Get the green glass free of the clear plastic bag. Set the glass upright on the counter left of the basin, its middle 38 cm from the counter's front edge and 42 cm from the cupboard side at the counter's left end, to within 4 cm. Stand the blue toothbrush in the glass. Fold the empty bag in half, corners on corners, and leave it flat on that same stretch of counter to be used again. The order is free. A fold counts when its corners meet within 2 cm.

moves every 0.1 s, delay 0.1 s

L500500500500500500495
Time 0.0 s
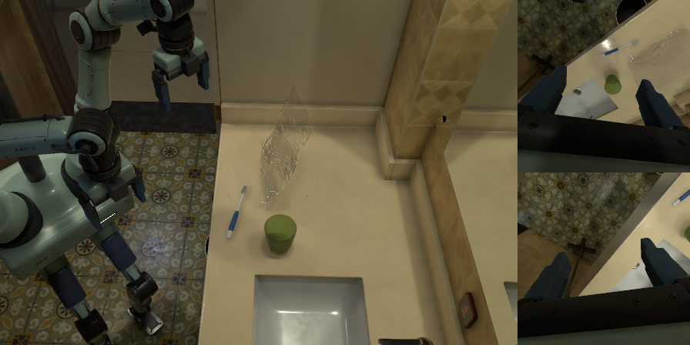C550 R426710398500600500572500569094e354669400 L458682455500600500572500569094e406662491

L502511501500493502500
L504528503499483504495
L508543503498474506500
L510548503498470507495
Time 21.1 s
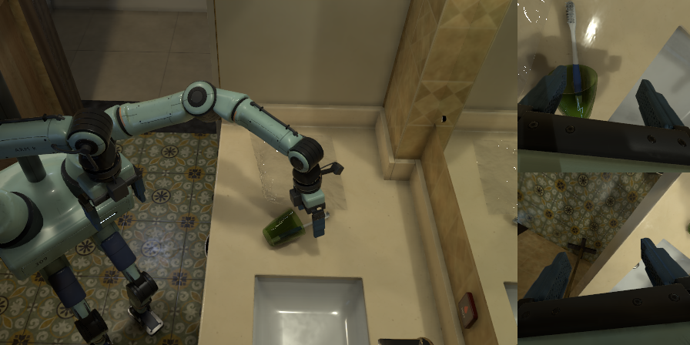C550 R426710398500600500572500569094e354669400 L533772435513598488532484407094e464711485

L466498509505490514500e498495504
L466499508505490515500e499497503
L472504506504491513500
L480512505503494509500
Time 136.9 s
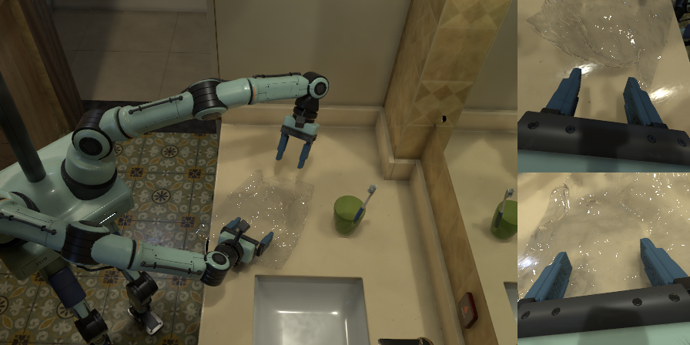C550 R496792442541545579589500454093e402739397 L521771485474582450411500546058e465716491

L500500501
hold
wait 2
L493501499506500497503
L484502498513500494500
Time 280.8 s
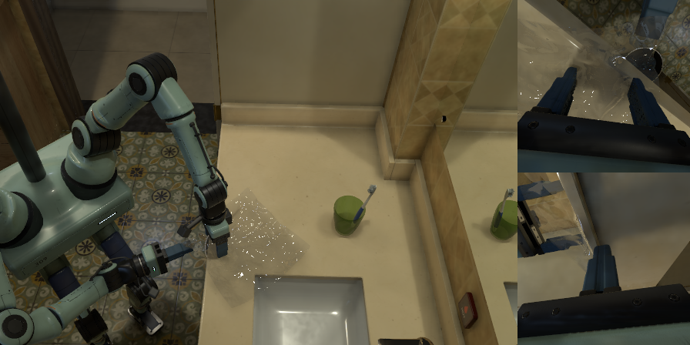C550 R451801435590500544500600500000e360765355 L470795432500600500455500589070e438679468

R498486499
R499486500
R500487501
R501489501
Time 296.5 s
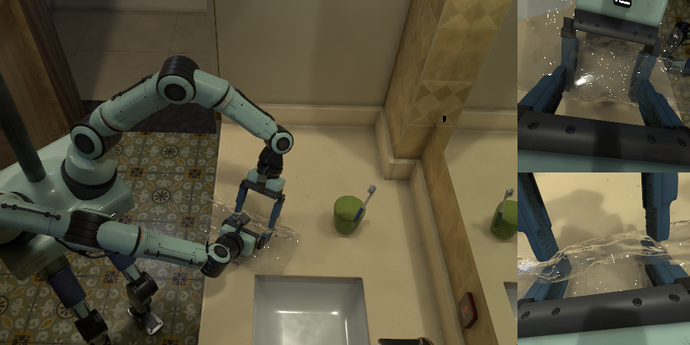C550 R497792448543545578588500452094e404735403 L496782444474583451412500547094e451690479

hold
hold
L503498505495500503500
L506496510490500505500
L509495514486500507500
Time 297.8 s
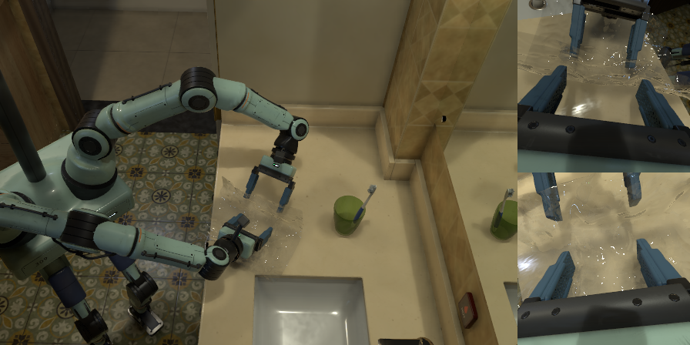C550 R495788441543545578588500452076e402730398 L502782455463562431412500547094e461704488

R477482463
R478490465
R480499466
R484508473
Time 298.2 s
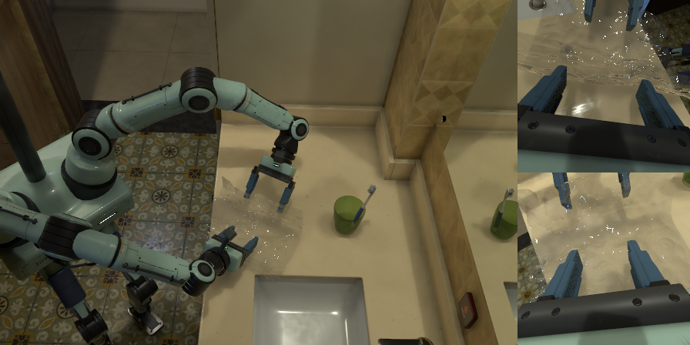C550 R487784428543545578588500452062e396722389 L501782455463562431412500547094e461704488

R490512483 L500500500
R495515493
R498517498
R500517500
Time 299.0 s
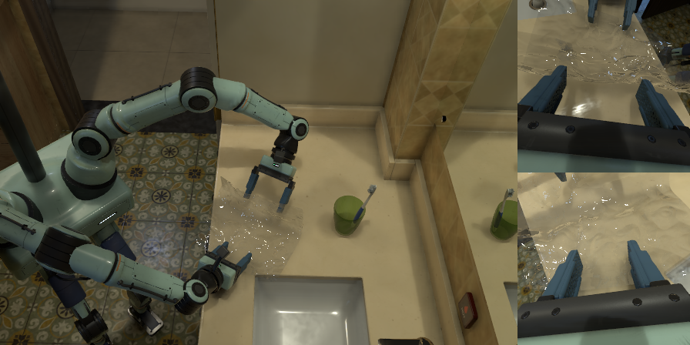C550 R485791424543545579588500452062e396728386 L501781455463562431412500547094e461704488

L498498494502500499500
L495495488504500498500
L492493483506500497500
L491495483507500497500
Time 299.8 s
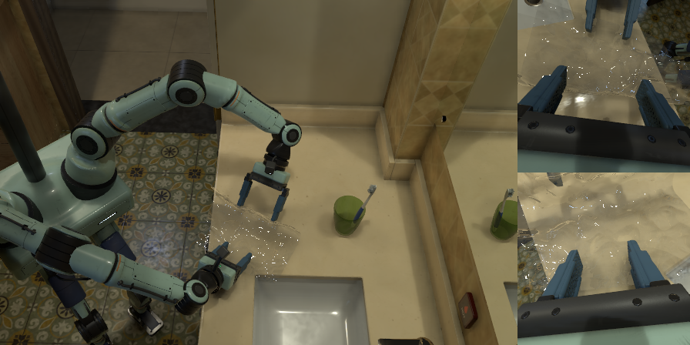C550 R485791424543544579588500452062e396728386 L497780446467572438412500547094e456695483

L492502484508500496500
L492504486508500496500
L492506486509500495500
L493508487509500495500
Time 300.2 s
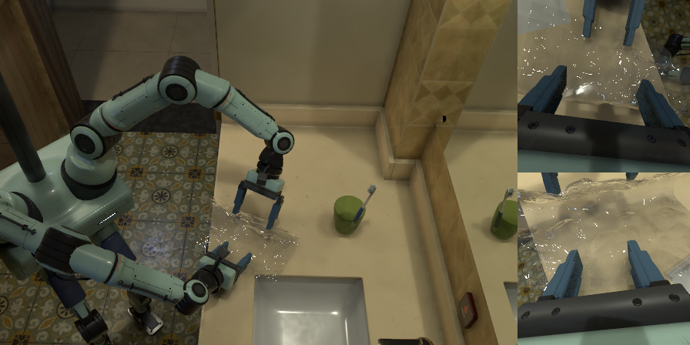C550 R485792424543544579588500452062e396728386 L494781441471579446412500547094e452690480

L494509488508500496500
L495509490508500496500
L496509490507500496500
L496509490507500496500
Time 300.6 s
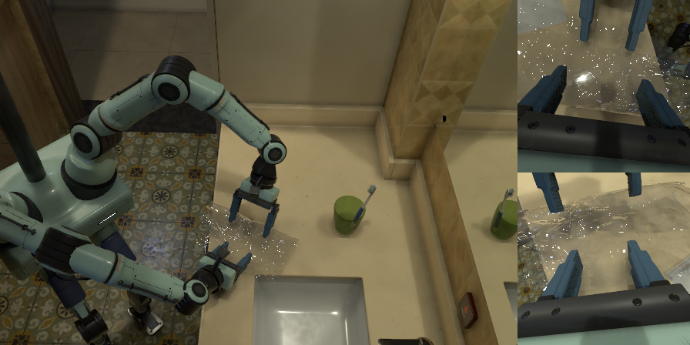C550 R485792424543544579588500452062e396728386 L492784437475585454412500547094e449688477

L497510491506500496500
L496510492506500497500
L496510493505500498500
L496509494
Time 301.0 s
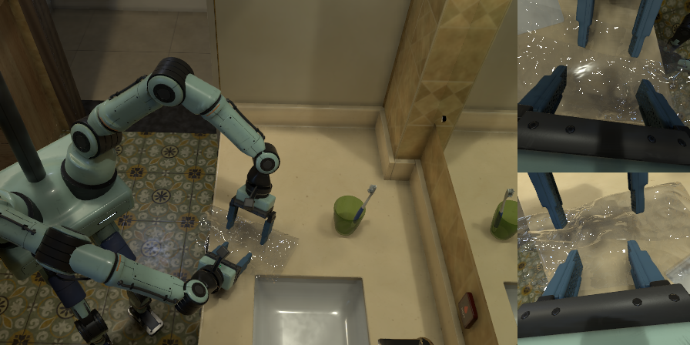C550 R485792424543545579588500452062e396728386 L490787433479590462412500547094e447687473

L497510495502500499500
L497509496
L498507497
hold
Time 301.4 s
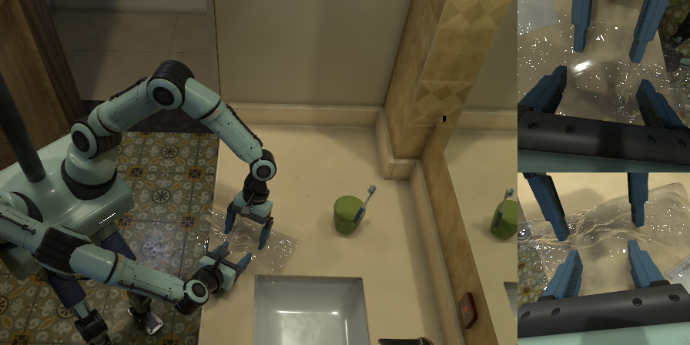C550 R485792424543544579588500452062e396728386 L489790432480591463412500547094e448687471

hold
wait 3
L503493505499500501500
L506486510497500502500
L509481515494500503500
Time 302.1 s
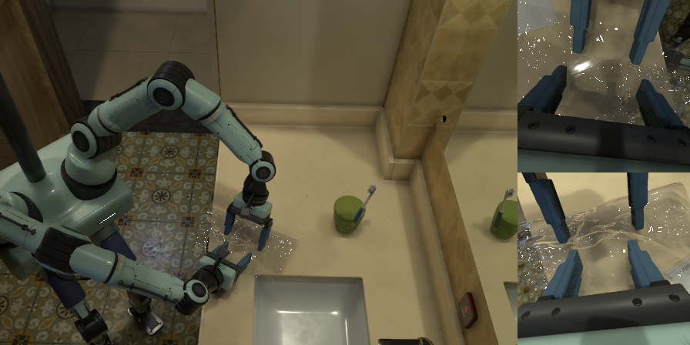C550 R485792424543544579588500452062e396728386 L489790432480591463412500547094e448687472

L510481517492500504500
L512483519490500505500
L514485519489500506500
L517489520489500506500
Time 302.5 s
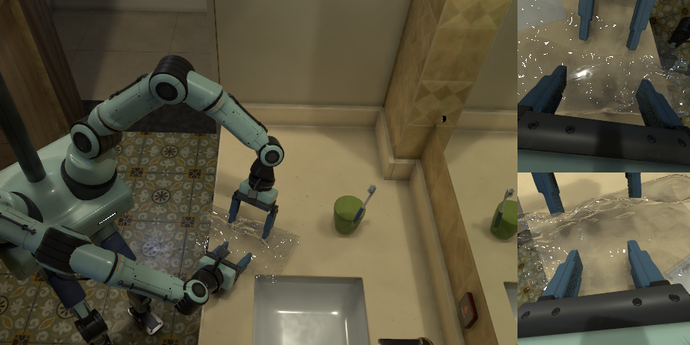C550 R485791424543544579588500452062e396728386 L492783438476586455412500547094e448687477

L521492520488500507500
L525496521488500507500
L527500520488500507500
L529505514490500505500
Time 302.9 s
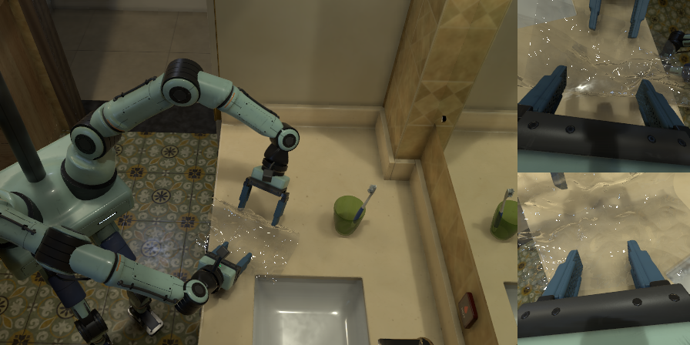C550 R485792424543544579588500452062e396728386 L500780446469575442412500547094e457697482

L530510507491500504500
L531514501493500504500
L530517498494500504500
L520513498496500502500
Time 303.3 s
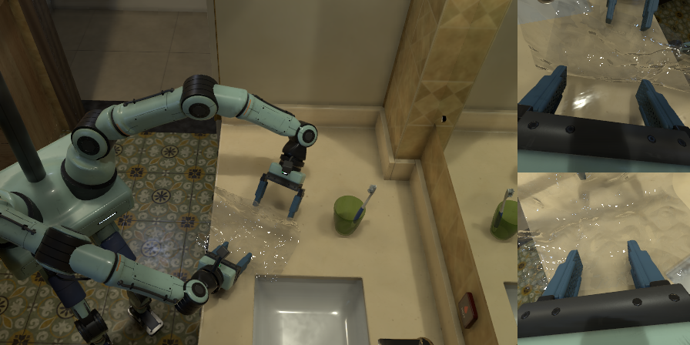C550 R485792424543545579588500452062e396728386 L511783449464567435412500548094e465714484

L510507499
hold
hold
hold
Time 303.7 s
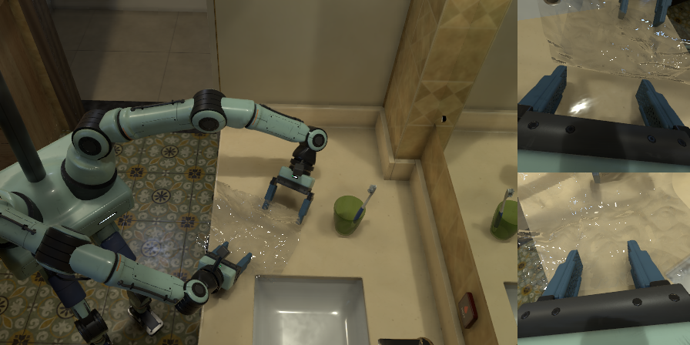C550 R485791424543545579588500452062e396728386 L515786448464565433412500548094e467719484

hold
hold
hold
hold
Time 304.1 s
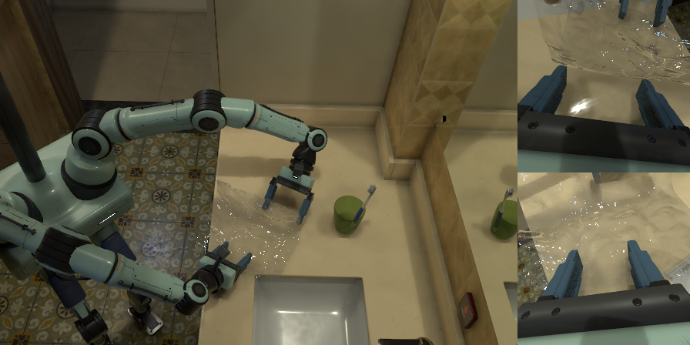C550 R485792424543544579588500452062e396728386 L515786448464565433412500547094e467719484

hold
hold
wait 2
L501507500
L502513499
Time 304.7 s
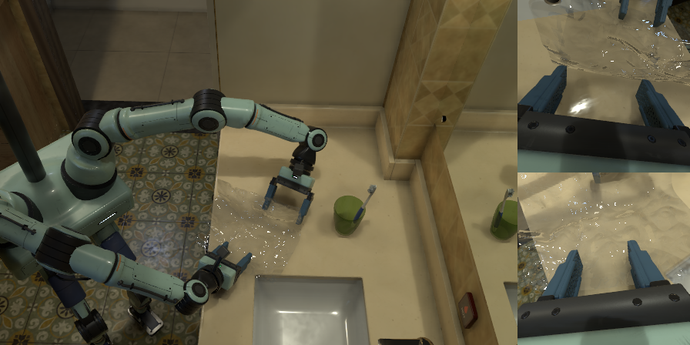C550 R485791424543544579588500452062e396728386 L515786448464565433412500547094e467719484

L501516499
L500514498
L497509495
L496504492
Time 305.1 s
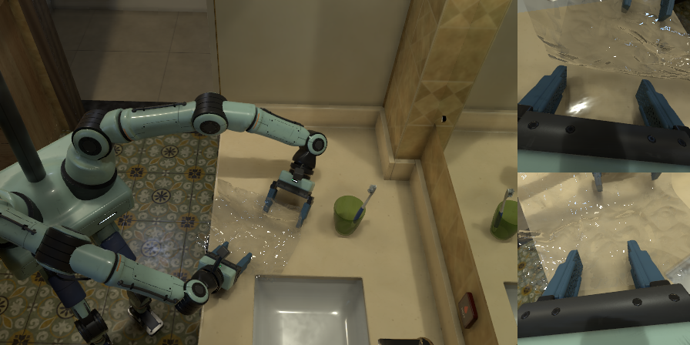C550 R485791424543544579588500452062e396728386 L515790448464565433412500547094e467722484

L495499490
L496497491
L496496492
L497495493
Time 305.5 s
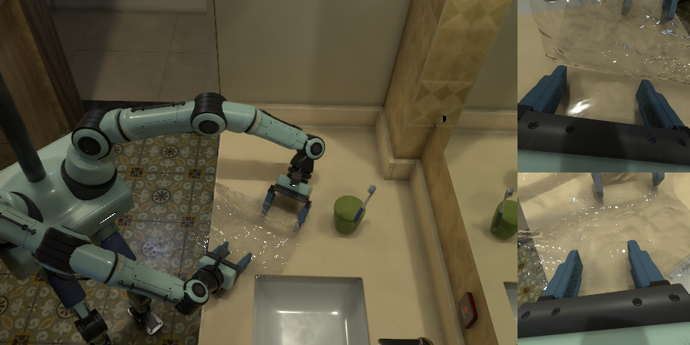C550 R485792424543544579588500452062e396728386 L513791445464565433412500547094e467720483

L496495492
L496496492
L495498491501500500500
L496499492502500499500
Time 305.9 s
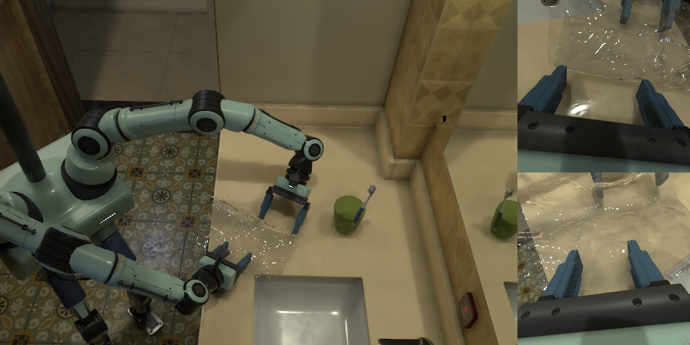C550 R485792424543544579588500452062e396728386 L512789442464565433412500547094e466717481

L496500491503500499500
L497501491503500498500
L497502492503500498500
L497503493504500498500
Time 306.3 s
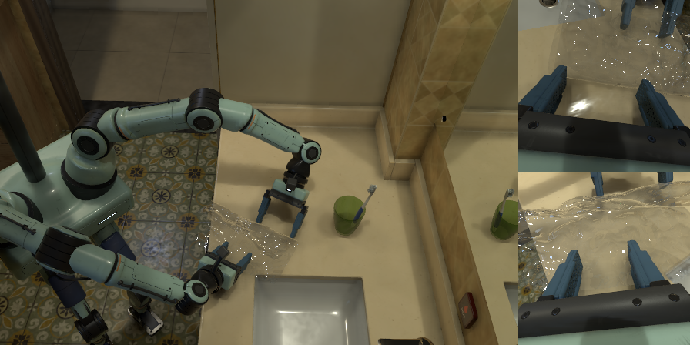C550 R485792424543544579588500452062e396728386 L510789439465568435412500547094e465713479

L496504494504500498500
L497504495504500498500
hold
L499501499502500499500
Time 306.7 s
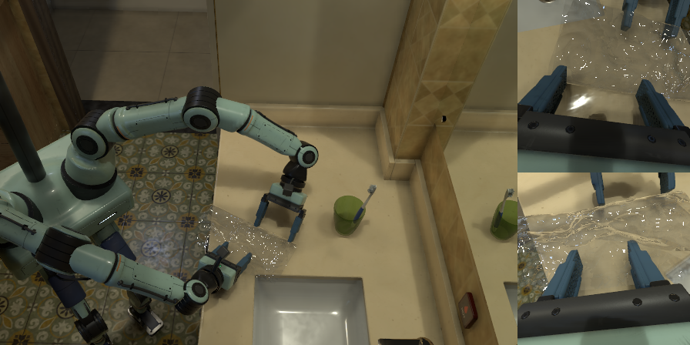C550 R485791424543544579588500452062e396728386 L509790437467572438412500547094e463711477

hold
hold
hold
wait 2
R496500492 L500502498504500498500
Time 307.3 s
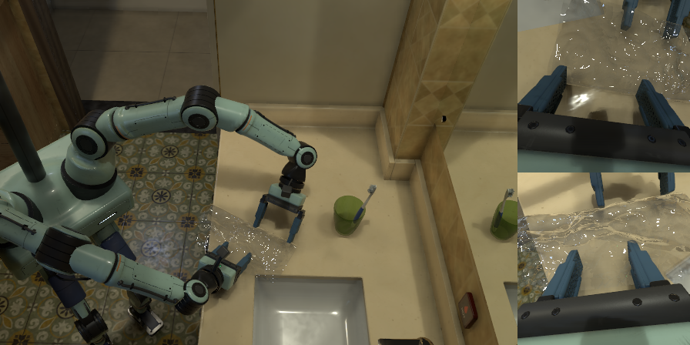C550 R485792424543544579588500452062e396728386 L508790437467573439412500547094e463710477

R491496485 L500503497509500495500
R486494475 L499503495513500493500
R484491471 L498502496514500492500
R484488470 L498503497514500493500
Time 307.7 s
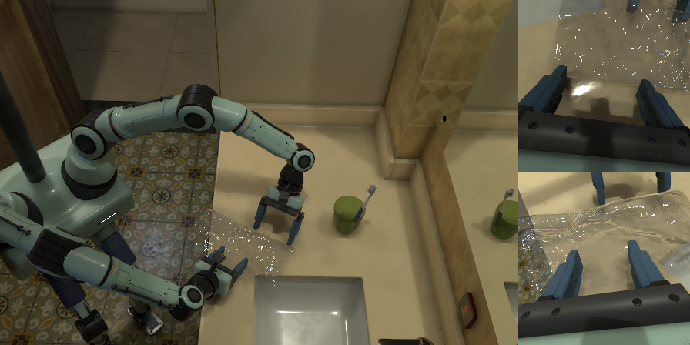C550 R481790417543545578588500452062e393725382 L508791435473582449412500547094e460705473

R485482472 L499504498514500493500
R486476475 L499505498514500493500
R488474478 L499505498514500492500
R492480486 L499504498513500492500
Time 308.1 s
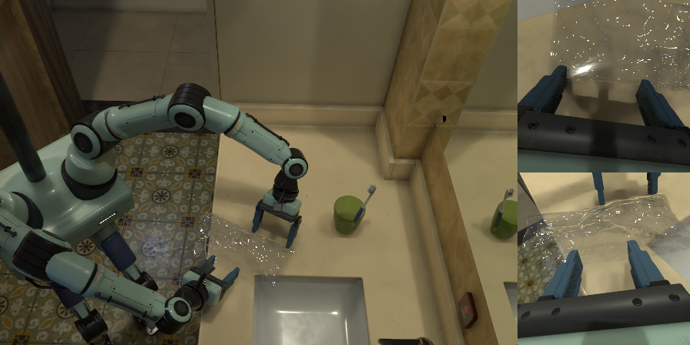C550 R477784408543545578588500452062e389721378 L508792435479590462412499547094e457701469

R496490493 L499505498513500492500
L499506499514500492500
L499506499513500493500
L499503499509500495500
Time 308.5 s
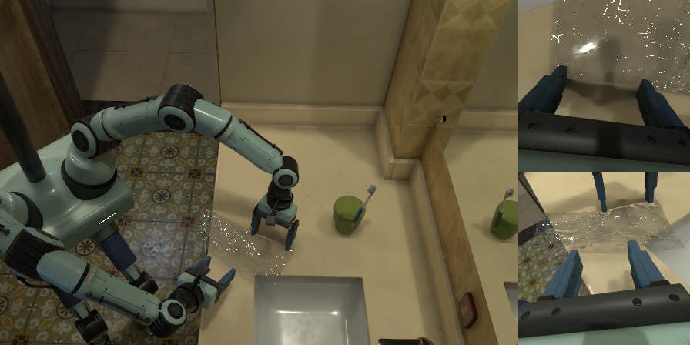C550 R475780405543545578588500452062e387717377 L507794434488597478412500547094e453697463

hold
hold
hold
hold
L500501500503501499500
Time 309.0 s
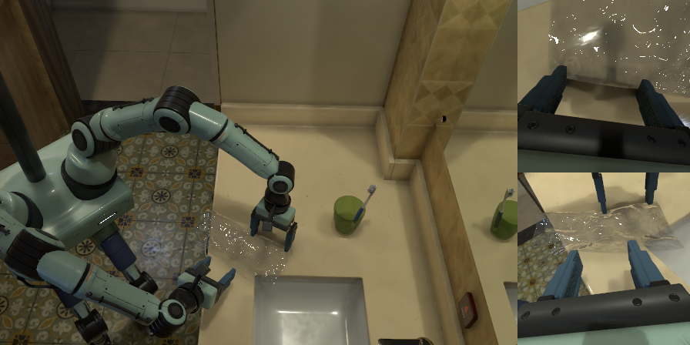C550 R475780405543545578588500452062e387717377 L507794434491598483412500547094e451696460

R500500501 L500501500505500498500
R501500505500501500500 L500501500506500497500
R503500510500502500500 L500502501506500497500
R504500515500503500500 L502502505504501498500
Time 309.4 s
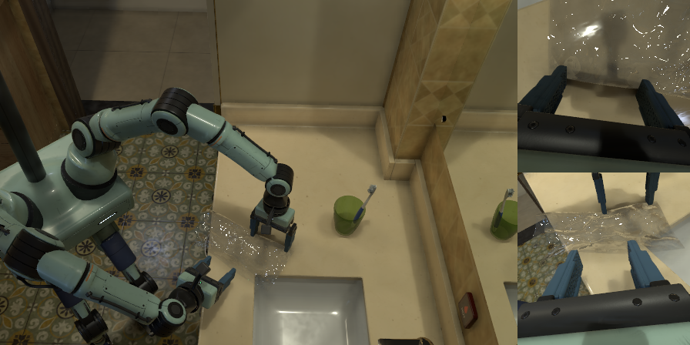C550 R475780406543545578587500451062e387717377 L507794434494599488412500547094e450696458

R505501517500503500500e502492507 L504502509502502499500
R504501517500503500500 L506501514501503500500
R505500516500503500500 L507501515501504500500
R504500515500503500500 L507502515
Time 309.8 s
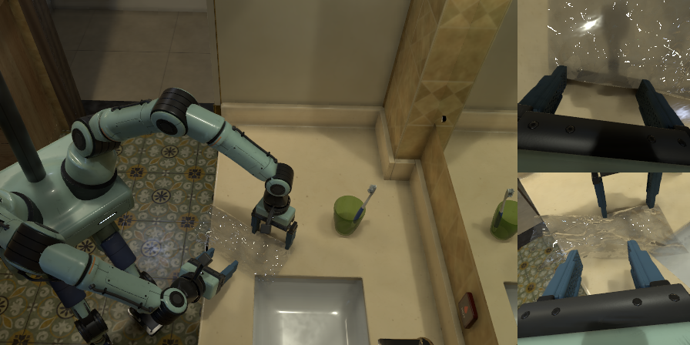C550 R477780413546545576585500448062e387714379 L509794438495599491413500550094e451696458

R505499515500503500500 L507502514500503500500
R504499515500503500500 L506502515500503500500
R504500515500503500500 L507502515500504500500
R504501514500503500500 L507502515
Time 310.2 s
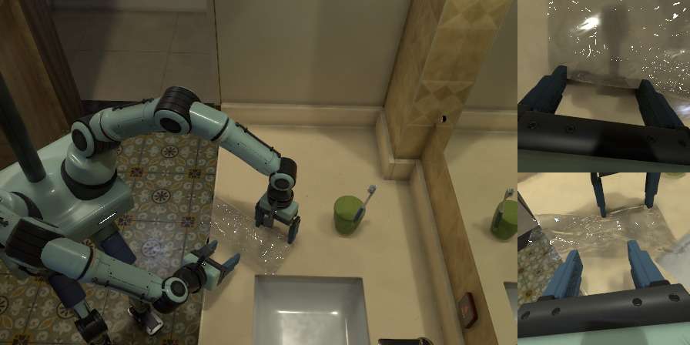C550 R478780417549545575584500445062e387712380 L511794442495599492415500553094e452696460

R504502514500503500500 L508502515500503500500
R505501515500503500500 L508502515500503500500
R505500516 L508502515500504500500
R505499516500503500500 L507501515500504500500
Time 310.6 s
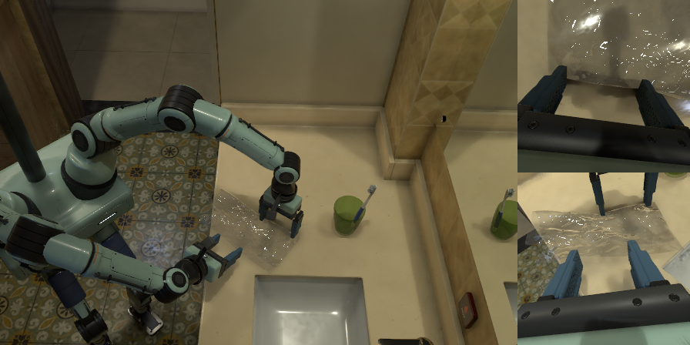C550 R480780423552545573582500442062e388711382 L513794447494599492417500556094e453697462

R505500515500503500500 L506501515
R504500515500503500500 L506501515500503500500
R505500516500503500500 L506502515500503500500
R505501516500503500500 L506502515501503500500
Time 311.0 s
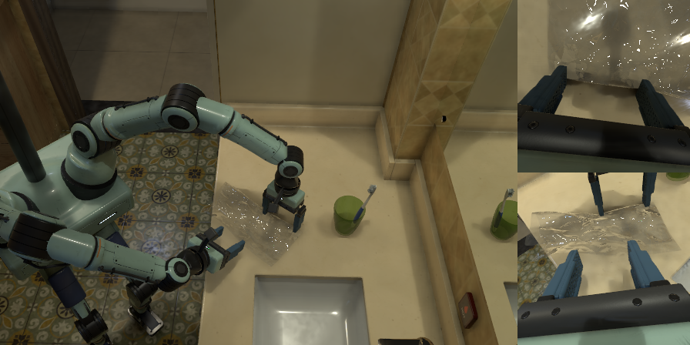C550 R482780429554545571579500439062e389710384 L516794453494599492420500560094e455699465

R505501516500503500500 L507502514501503500500
R504501515500503500500 L507502514500504500500
R504500515500503500500 L507502515500504500500
R505500515500503500500 L506501515
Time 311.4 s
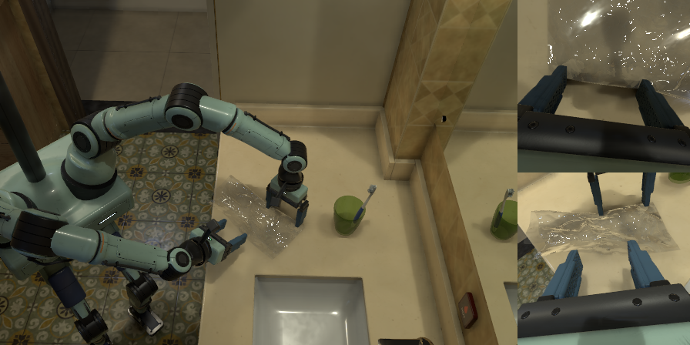C550 R483780434557545569577500436062e389710385 L518794457494600492422500563094e456700467

R505500515500503500500 L507501516500503500500
R504501515500503500500 L507501515500503500500
R504500515500503500500 L507501515500504500500
R504499516500503500500 L506501515
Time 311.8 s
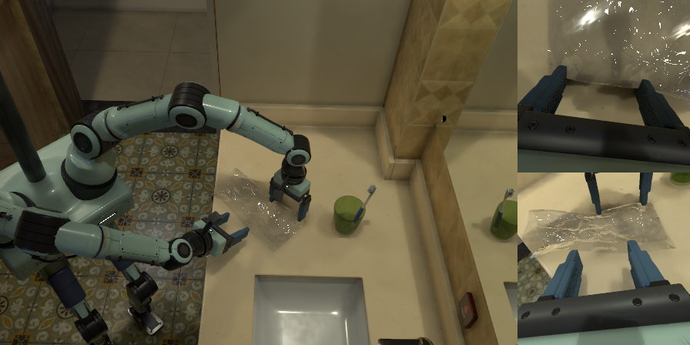C550 R484780439559545567575500434062e390710386 L520794462493599492424500566094e457701469

R504500515500503500500 L507501516500503500500
R504500515500503500500 L507501515500503500500
R504501514500503500500 L507501514500504500500
R504501515500503500500 L506501514
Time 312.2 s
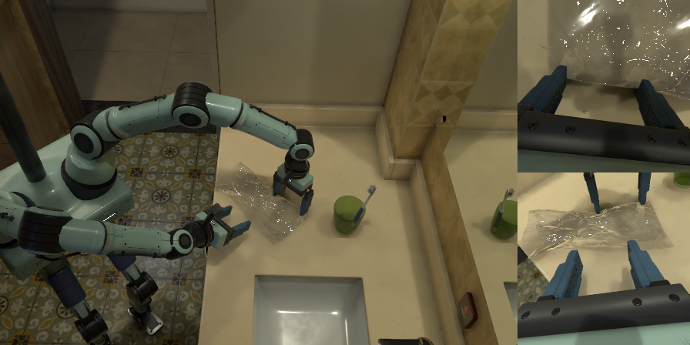C550 R486780445562545564572500431062e391711387 L522794468493599493428500569094e459703472

R504502515500503500500 L506501515500503500500
R505502516500503500500 L506501515500503500500
R505501515500503500500 L506501514500503500500
R503501510 L504501510
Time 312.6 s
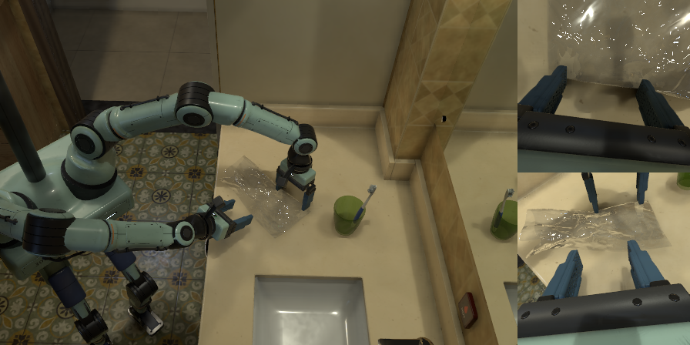C550 R488781451564545562569500428062e393714388 L524794473493599493430500571094e461705475

hold
L501501501501501500500
hold
hold
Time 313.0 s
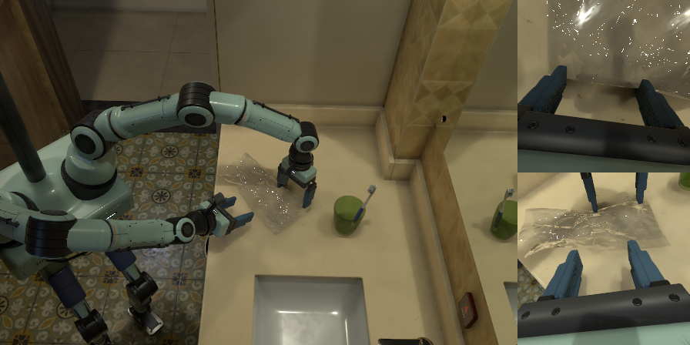C550 R488781452565545561569500427062e393715387 L525794474493600494431500572094e461706475

hold
R505503506500503500494
R506508513500505501500
R508510517500507501489
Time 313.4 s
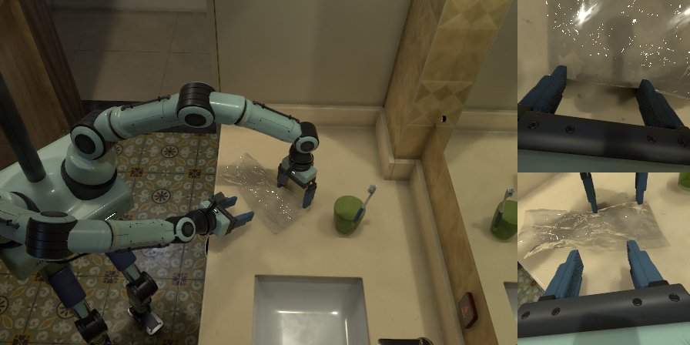C550 R489782454566545560567500426056e394719386 L525794474493600494431500572094e461705475

R512508515500509500500
R518505513500513499497
R521506513500514499500
R518510515500512499500
